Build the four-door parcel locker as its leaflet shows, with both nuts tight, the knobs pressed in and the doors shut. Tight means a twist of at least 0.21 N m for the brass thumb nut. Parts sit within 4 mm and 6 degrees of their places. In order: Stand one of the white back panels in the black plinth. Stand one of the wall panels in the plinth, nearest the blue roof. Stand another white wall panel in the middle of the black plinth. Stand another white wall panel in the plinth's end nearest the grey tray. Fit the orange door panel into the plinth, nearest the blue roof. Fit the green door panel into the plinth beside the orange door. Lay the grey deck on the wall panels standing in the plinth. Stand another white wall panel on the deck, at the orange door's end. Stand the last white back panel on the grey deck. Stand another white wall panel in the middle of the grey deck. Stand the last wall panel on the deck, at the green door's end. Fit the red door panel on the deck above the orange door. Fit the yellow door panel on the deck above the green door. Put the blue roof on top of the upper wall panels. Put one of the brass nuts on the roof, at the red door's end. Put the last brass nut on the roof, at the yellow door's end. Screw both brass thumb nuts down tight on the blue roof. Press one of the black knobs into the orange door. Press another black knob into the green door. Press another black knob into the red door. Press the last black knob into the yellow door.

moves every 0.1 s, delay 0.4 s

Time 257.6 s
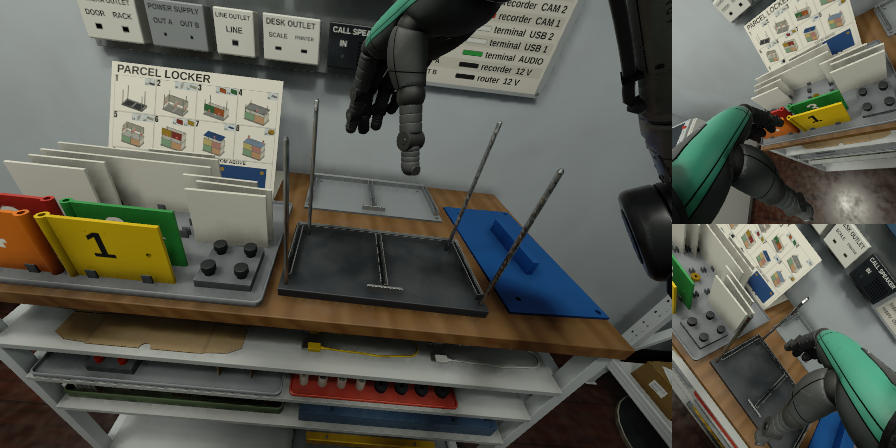C535 R513522323500600500465500594096t515488623i521606624m504606625r487607622l472604602e587528304 L427518291500600500535500406096t515512623i521394624m504394625r487393622l472396602e384525229 E479519

hold
R500496500t500506501i500494501m500494500r500494500l500496502
R501491499t500511501i500489501m500488500r500488500l500491504e499492499
R501486499t500511501i500488501m500488500r500488500e499487498
R501483500t500512500i500488500m500488500r500488500e501485497 L500499499
R500482500t500512500i500489500m500488500r500488500l501495503e498485498
R500484500t500512500i500489500m500488500r500488500l501490503e498487498
R500489499t500512500i500489500m500488500r500488500l501485503e500491498
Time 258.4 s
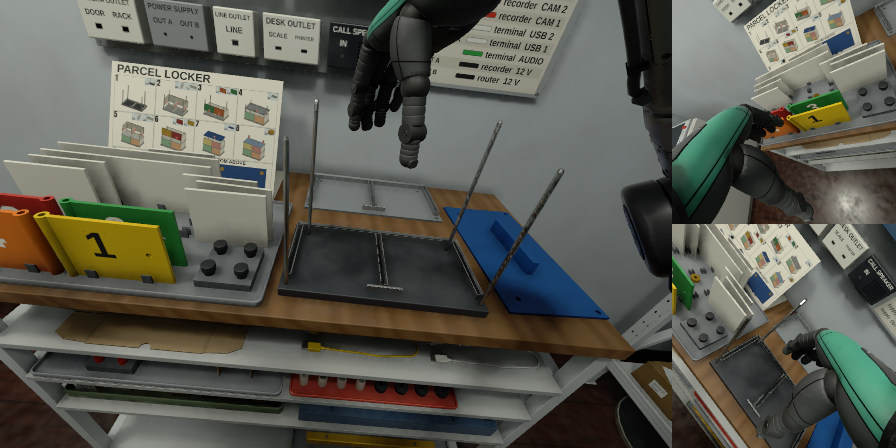C535 R513520322500600500465500594085t515496624i521597626m504598625r488598622l472598605e586527303 L427518291500600500535500406096t515512623i521394624m504394625r487393622l472396602e384525229 E479519

Rt500511500i500489500m500488500r500488500l500485501
Rt500510500i500488500m500488500r500488500l500488500
Rt500509500i500492500m500490500r500495500l500490500
Rt500508500i500494500m500495500r500495500l500496500
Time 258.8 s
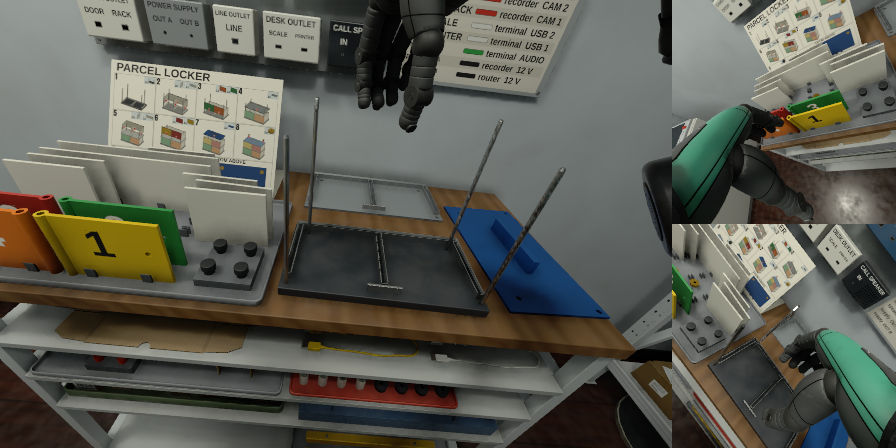C535 R513513322500600500465500594057t515510624i521583626m504583625r488583622l473588609e586521302 L427518291500600500535500406096t515512623i521394624m504394625r487393622l472396602e384524229 E479519

R500499500t500503500i500496500m500497500r500496500l500496500
Rt500499500i500498500m500499500
R500497499t501508498i500494499m500497499 L501498499
R499493499t500504499i500498499m500499499l500499500e499494499 L501493499e501494498
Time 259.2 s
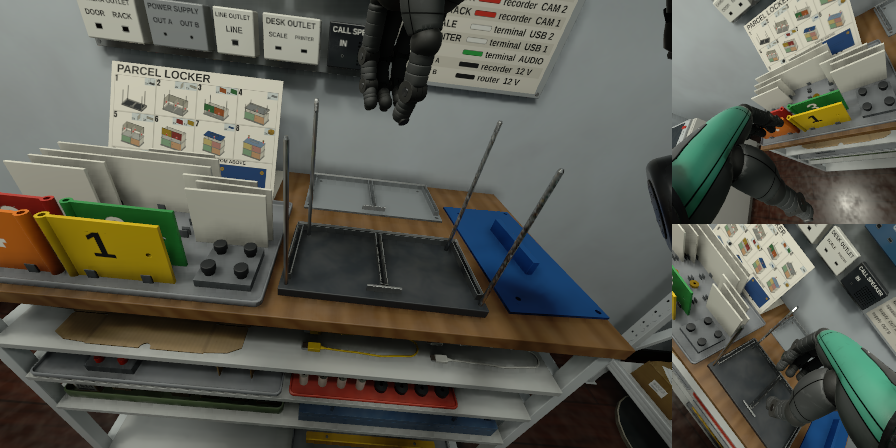C535 R513512322500600500465500594031t515523625i521570626m504569625r488571622l473572609e586520302 L427518291500600500535500406096t515512623i521394624m504394625r487393622l472396602e384524229 E479519

R500487498t501509498i500496499m500498499e500488496 L501486498501500500500e502488497
R500480497501500501500t499498501i500503501m500501501e502481494 L501480497e503483496
R501478497i500503501m500501501e500481495 L501478497e505484500
R501472499501500500500e499474493 L500472499e507478500
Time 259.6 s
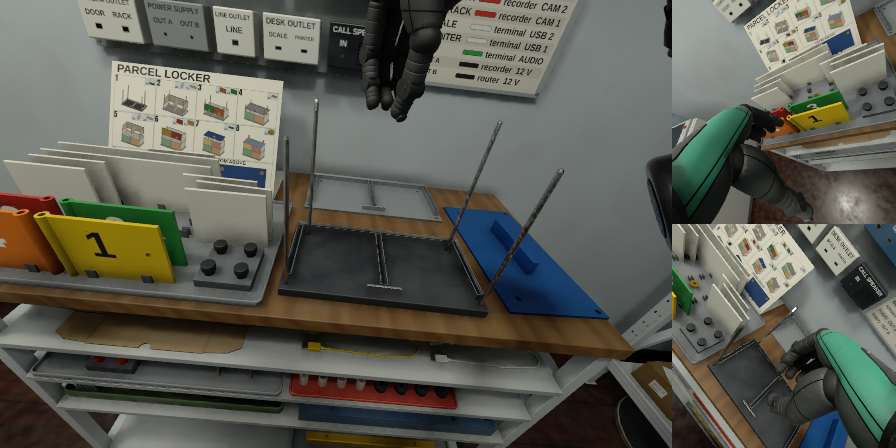C535 R513512322500600500465500594022t515528624i521564625m504566625r488567622l473570609e586520302 L427518291500600500535500406096t515512623i521394624m504394625r487393622l472396602e384524229 E479519

R501474500e502473492 L500474500e506477497
R500476499t500499500e503474491 L500477500e505477495
R500477500e503474492 L500477500e505477495
R499475500e502474492 L500476500e505477496
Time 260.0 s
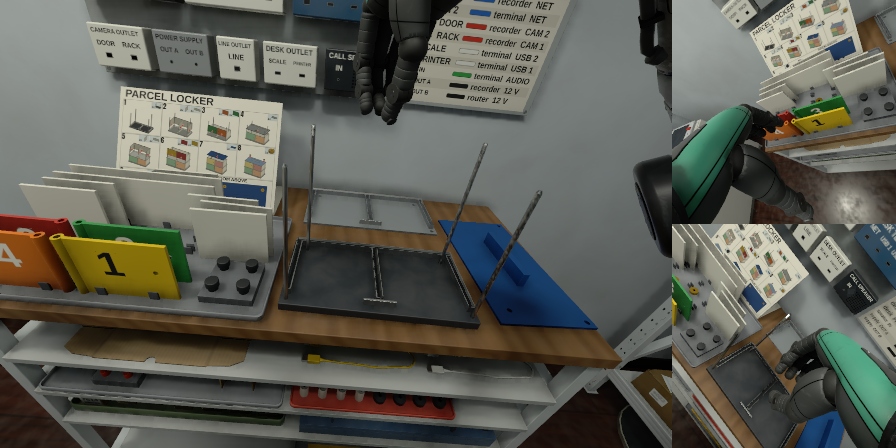C533 R511512326499600501465499594023t515528624i521566626m504566625r488567622l472570609e584522305 L426517294500600501535501406096t515512623i521394624m504394625r487393622l472396602e384527232 E479519

R500476500e502474493 L500476500e505477496
R500477500e502475493 L500477500e504478496
R500481500e503479494 L500480500e504481496
R500480500e502479494 L500480500e504481497
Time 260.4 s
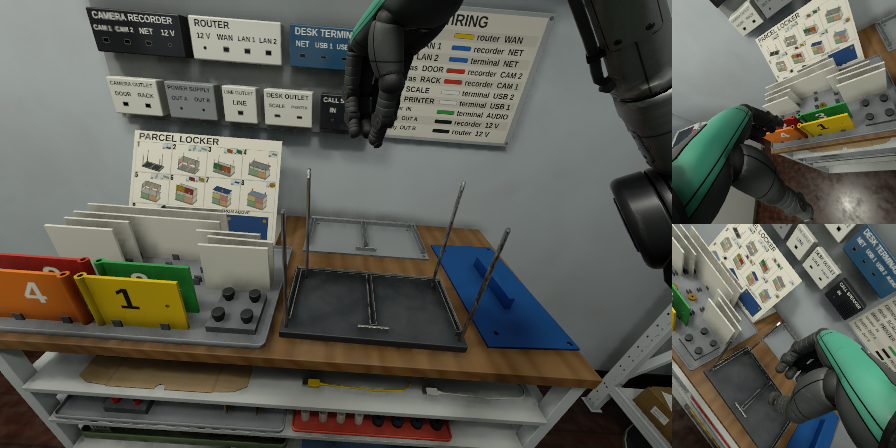C530 R509515332500600501464499593024t515527624i521567626m504567625r488567622l472570609e582524308 L423520300500600501536501407096t515512623i521394624m504394625r487393622l472396602e384531236 E479519

R500478501e502476494 L500478501e504479497
R500479501e502477494 L500479500e504480497
R500479500e501477494 L500479500e504480497
R500478500e501477495 L500478500e504479497
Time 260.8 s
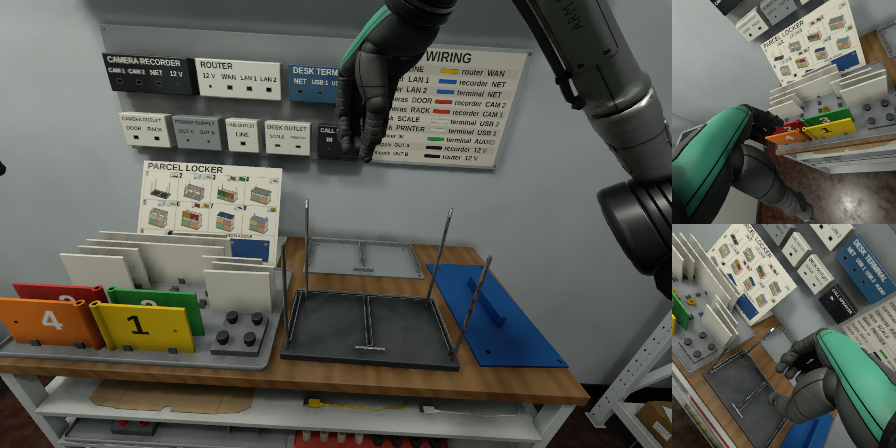C527 R507517337500600501464499593024t515527624i521567626m504567625r488567622l472570609e580525310 L422522304500600501536501407096t515512623i521394624m504394625r487393622l472396602e384533239 E479519

R500478500e501476495 L500477501e504479498
R500477501e501475495 L500477501e504479498
R499477501e501475495 L500477501e504478499
R499480501e500478496 L500480500e504481499
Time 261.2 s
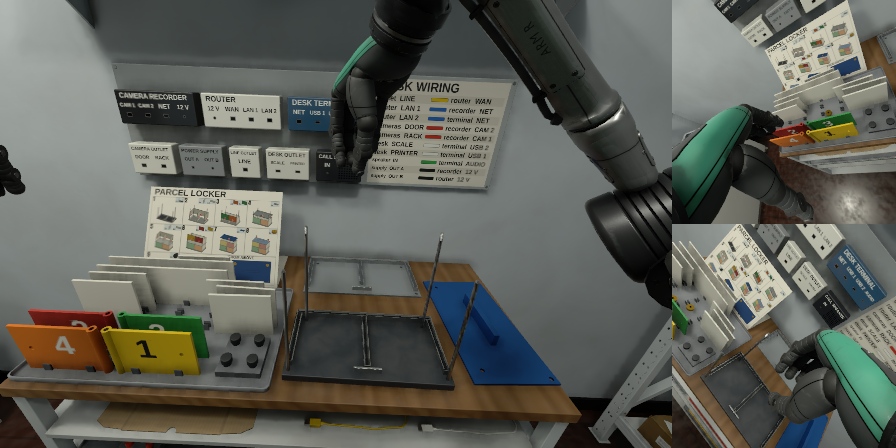C525 R505519341500600501464499593024t515527624i521567626m504567625r488567622l472570609e579526312 L420524309500600501536501407096t515512623i521394624m504394625r487393622l472396602e384535242 E479519

R500480500499500500500e500478496 L499480500e504482500
R500480500e500479497 L499481501e504483500
R500483500e502480497 L500484501e503485500
R499487501e503483497 L500487500e503487499
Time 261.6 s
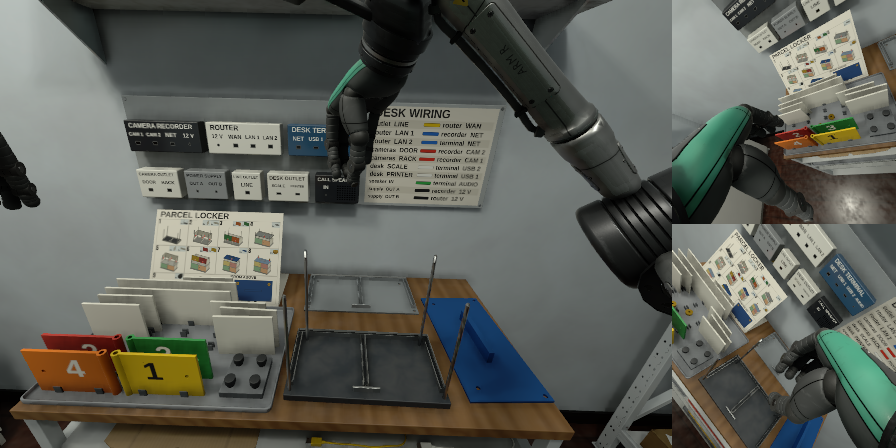C523 R503520345500600501464499593024t515527624i521567626m504567625r488567622l472570609e578527314 L418525313500600501536501407096t515512623i521394624m504394625r487393622l472396602e384537245 E479519

R500493501e502489498 L500492500499500500500e501492499
hold
hold
hold
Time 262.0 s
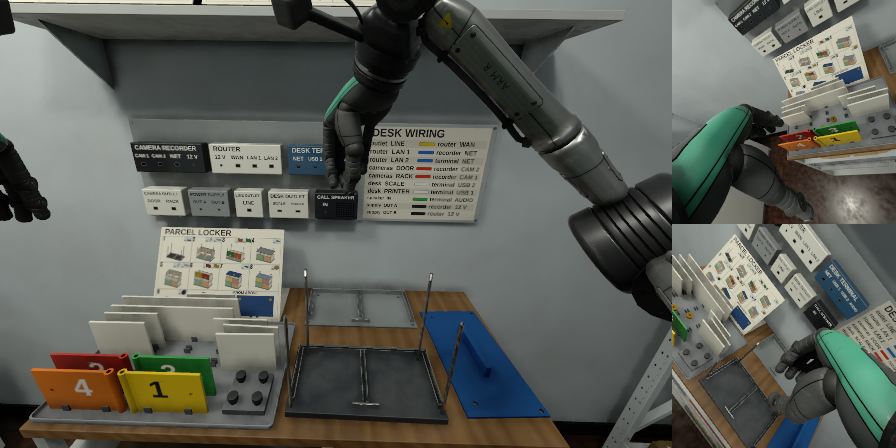C522 R502523348500600500464500593024t515527624i521567626m504567625r488567622l472570609e577528315 L417528315500600501536501407096t515512623i521394624m504394625r487393622l472396602e385540248 E479519

hold
hold
B501500499
B504499494
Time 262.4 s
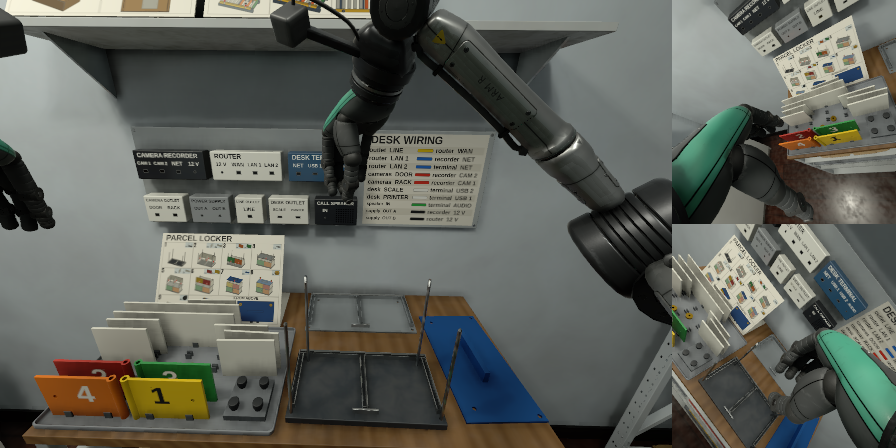C522 R502524349500600500464500593024t515527624i521567626m504567625r488567622l472570609e577528315 L417530316500600500536500407096t515512623i521394624m504394625r487393622l472396602e385540248 E479519

B510498486
B518497477
B525496469
B530494462
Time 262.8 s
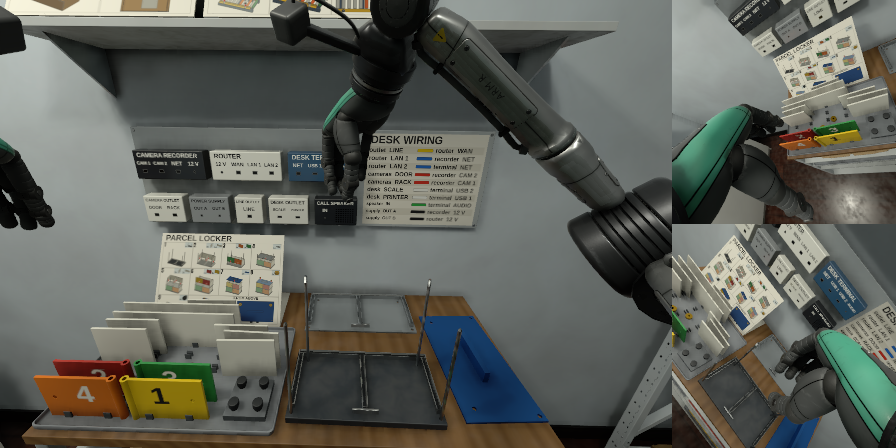C522 R502524349500600500464500593024t515527624i521567626m504567625r488567622l472570609e577528316 L417529316500600500536500407096t515512623i521394624m504394625r487393622l472396602e385540248 E479519

B534493456
B537492451
B539492448
L501499500 B540492447
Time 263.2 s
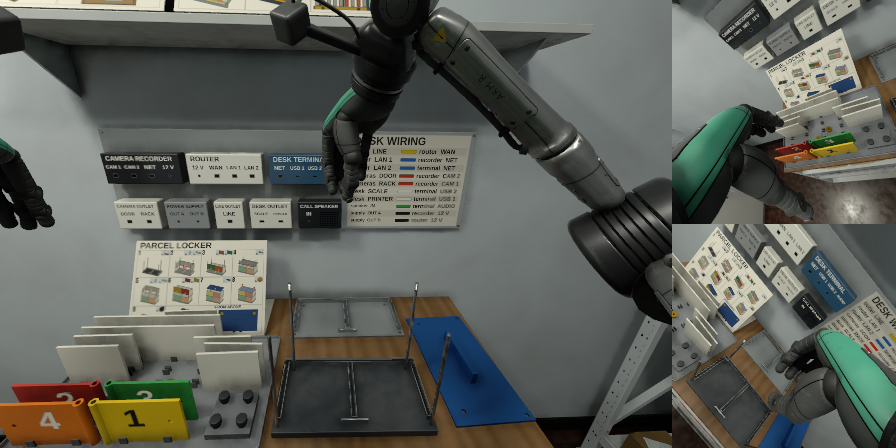C522 R502524349500600500464500593024t515527624i521567626m504567625r488567622l472570609e576528316 L417529316500600500536500407096t515512623i521394624m504394625r487393622l472396602e385540245 E479519

B540492448
B538492451
B535493455
B530494460
